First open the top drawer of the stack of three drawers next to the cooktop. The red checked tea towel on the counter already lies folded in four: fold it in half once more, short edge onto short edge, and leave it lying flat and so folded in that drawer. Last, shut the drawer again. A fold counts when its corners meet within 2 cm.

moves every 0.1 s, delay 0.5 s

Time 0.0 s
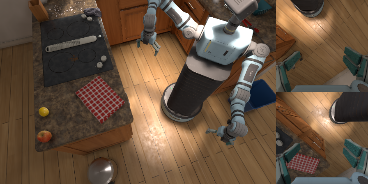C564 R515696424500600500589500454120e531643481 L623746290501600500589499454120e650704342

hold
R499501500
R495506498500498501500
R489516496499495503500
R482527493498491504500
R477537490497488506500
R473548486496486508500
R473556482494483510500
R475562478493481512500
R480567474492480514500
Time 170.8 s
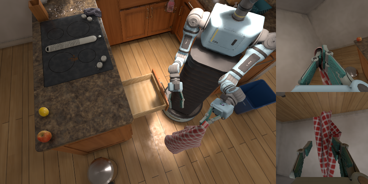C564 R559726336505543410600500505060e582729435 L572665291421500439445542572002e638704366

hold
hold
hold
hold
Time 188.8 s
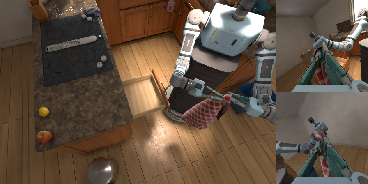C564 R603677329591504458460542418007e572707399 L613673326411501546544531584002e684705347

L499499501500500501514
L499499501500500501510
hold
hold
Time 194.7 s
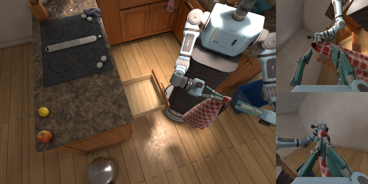C564 R603677329590505457458534416004e572707400 L630678317413508548530587540060e693698343

R500499500497500501500 L502503498483501506500
R500500500498500501500 L502503498483501507500
R500500501498500501500 L502503499483501507500
R500499501497500502500 L502503499483501507500
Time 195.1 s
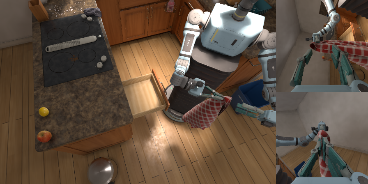C564 R603677329590506457457530415004e572707399 L632680316412511547520597516060e694697343

R500499500497500502500 L502503499484502507500
R500499500497500501500 L501503498484503507500
R500499500497500501500 L501504498484503507500
R500499500497500502500 L501504499483503508500
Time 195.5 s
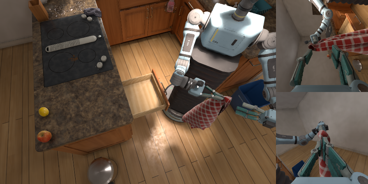C564 R603677329590507456456526414004e572707399 L633682315412514546510599491060e695697343

R500499500498500502500 L501503500483503507500
R500499501498500501500 L501503500483503507500
R500500501497500501500 L501503500484503507500
R500500501497500502500 L501503500484503508500
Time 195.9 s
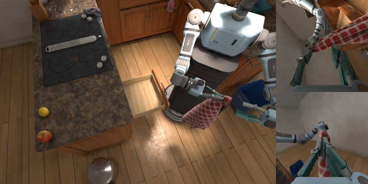C564 R603677329590507456456522413004e572707399 L633683314412515545499594467060e695696343

R500499500498500502500 L500502500484503508500
R500499500498500501500 L500502500484503507500
R500500500497500501500 L500503500483503507500
R500500501497500501500 L500503501483503507500
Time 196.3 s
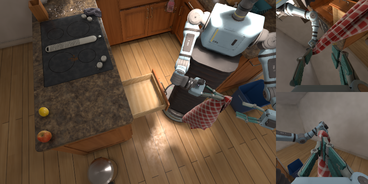C564 R603677329589507456455517412004e573707399 L634685314412517545487582445060e695696343

R500499501498500501500 L499503501484503507500
R500499501498500501500 L500502500484503507500
R500500500498500501500 L500502500484503508500
R500500500498500501500 L500503500483503508500
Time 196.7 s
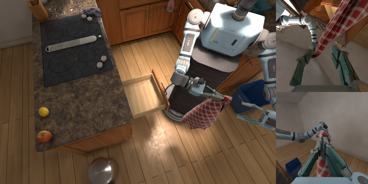C564 R603677329589508456455513412004e573707399 L634686314413518545476565428060e695696343

L500503501483503507500
R500500501499500501500 L500502500484503507500
R500500501499500501500 L500502500484503507500
R500499500499500501500 L500502500485503507500
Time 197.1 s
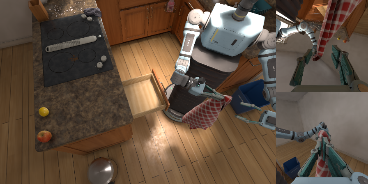C564 R603677330589508455455509411004e573707399 L634687314413519545466542416060e695697343

R500499500 L500502500487503506500
R500499500499500500500 L500501500492502503500
hold
hold
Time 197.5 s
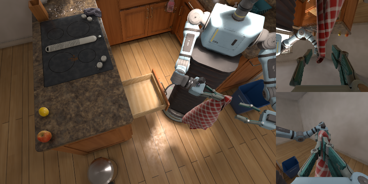C564 R603677330589508455455507411004e573707399 L634689313412520544459516410060e695697343

hold
R500500501
hold
hold
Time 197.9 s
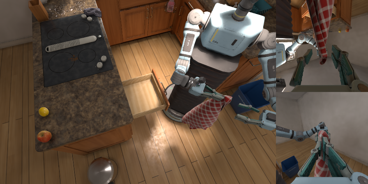C564 R603677329589508455454506411004e573707399 L634690313413521544455499411060e695697343

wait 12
L493493503501500502520
L486486504502500504500
L483482505502500504500
L483482505502500504500
L483483506502500504500
L484483506502499504500
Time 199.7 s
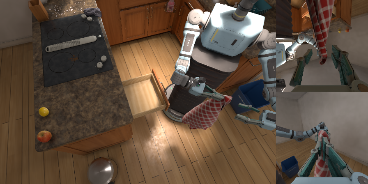C564 R603677329589508455454506411004e573707399 L634689313413521544455500411060e695697343

L485487506501499503500
L487492506501500502500
L488496506
L489498506500500501500
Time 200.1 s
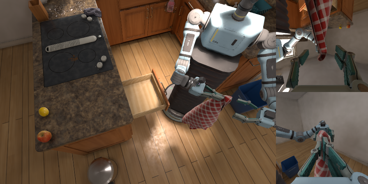C564 R603677329589508455454506411004e573707399 L626682315412515545455500411080e691697343

L489499506
L489500506
L489500506
L489499506
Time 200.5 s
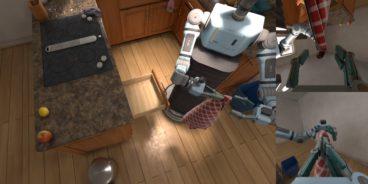C564 R603677329589508455455506411004e573707399 L620678318411511544455500411080e687698343

L489499506
L491499505
L495499503
hold
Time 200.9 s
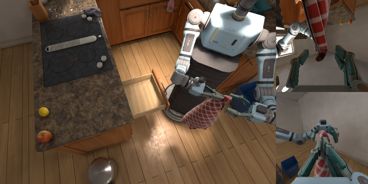C564 R603677329589508455455506411004e573707399 L615677320411511544455500411080e684700344

L500500501
hold
L500500501500500500460
L500500501500500500460
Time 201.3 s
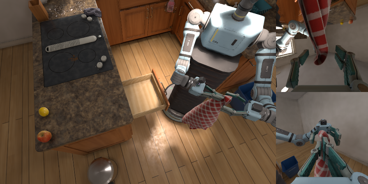C564 R603677329589508455454506411004e573707399 L611677323411510544455500411080e680701345

L501500503500500500460
L502500504500500500469
L502500503
L501499502
hold
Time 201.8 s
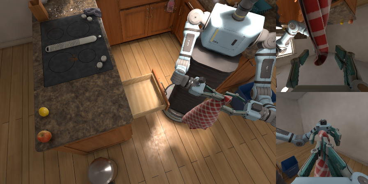C564 R603677329589508455454506411004e573707399 L611677323411510544455500410076e680702345

hold
hold
L500500500500500500479
hold
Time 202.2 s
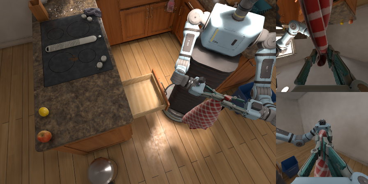C564 R603677329589508455455506411004e573707399 L611677324411511544456500410030e681702345

hold
hold
L500500500500500500497
hold
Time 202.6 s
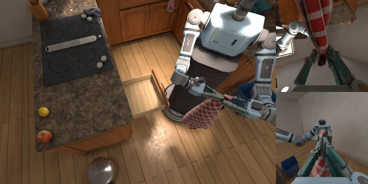C564 R603677329589508455455506411004e573707399 L611677324411510544455500410030e681702345

hold
hold
hold
hold
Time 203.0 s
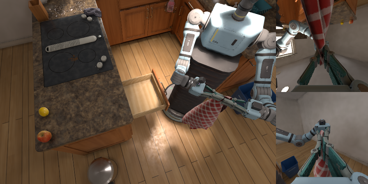C564 R603677329589508455454506411004e573707399 L611677324411510544455500411009e681702345

hold
hold
hold
hold
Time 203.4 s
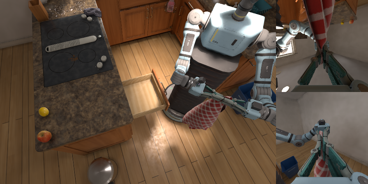C564 R603677329589508454454506411004e573707399 L611677324411510545455500411004e681702345

hold
hold
hold
hold
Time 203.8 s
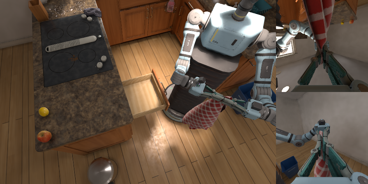C564 R603677329589508454454506411004e573707399 L611677324411510545455500411004e681702345

hold
hold
hold
hold
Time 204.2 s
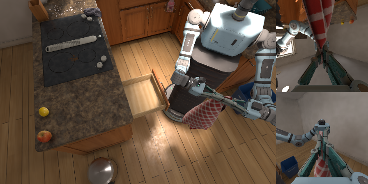C564 R603677329589508454454506411004e573707399 L611677324411510545455500411004e681702345

hold
hold
hold
hold
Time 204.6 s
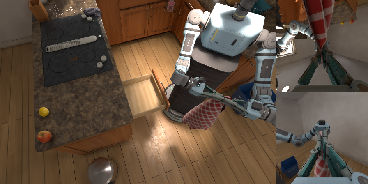C564 R603677329589508454454506411004e573707399 L611677324411510545455500411004e681702345

hold
hold
L500500500500499500507
hold
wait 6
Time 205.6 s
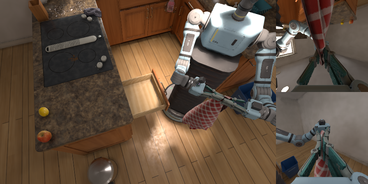C564 R603677329589508455454506411004e573707399 L611677324411510544455500410011e681703346

L500500500500500500497
hold
hold
hold
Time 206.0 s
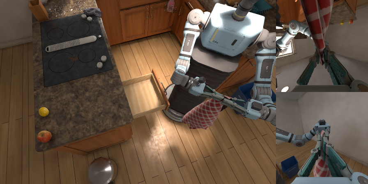C564 R603677329589508455454506411004e573707399 L611677324411510544456500410011e681703346

hold
hold
hold
hold
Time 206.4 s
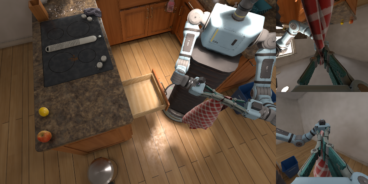C564 R603677329589508455454506411004e573707399 L611677324411510544455500410008e681703346

hold
hold
hold
hold
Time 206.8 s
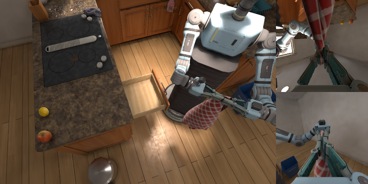C564 R603677329589508455454506411004e573707399 L611677324411510544455500410008e681703346

hold
hold
hold
hold
hold
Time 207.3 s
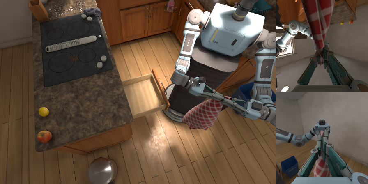C564 R603677329589508455454506411004e573707399 L611677324411510544455500410008e681703346

L507500496500500500540
L514501492500500500540
L517502491500500500540
L517502492499500500540
L517502492
L517501492500500500500
L516501493
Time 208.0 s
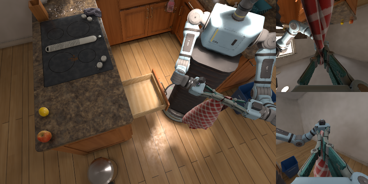C564 R603677329589508455454506411004e573707399 L612677324411510544455500410009e682702345

L516501493
L516501493
L515500493
L510500495
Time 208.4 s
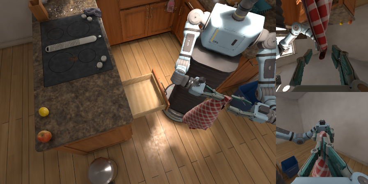C564 R603677329589508455454506411004e573707399 L620678320411510544456499410060e687700344

hold
hold
hold
hold
